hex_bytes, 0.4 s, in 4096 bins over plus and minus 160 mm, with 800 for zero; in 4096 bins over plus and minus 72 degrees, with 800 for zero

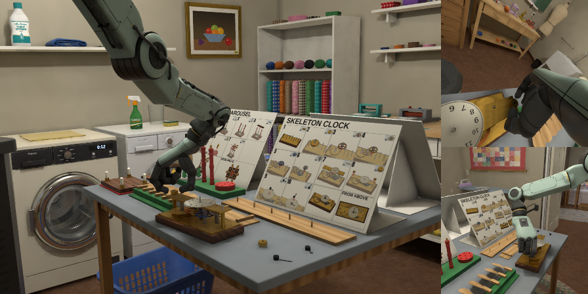R -141 340 1261, 1 100 1, -99 1 13, 15, tips 22 32 129, 23 81 130, 8 52 89, -13 48 80. Base. Camera 415, 0 16 99, 100 3 0

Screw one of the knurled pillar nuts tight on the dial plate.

80580C7FD7F58057CBDE6800800800800800800800800800800800800800800800
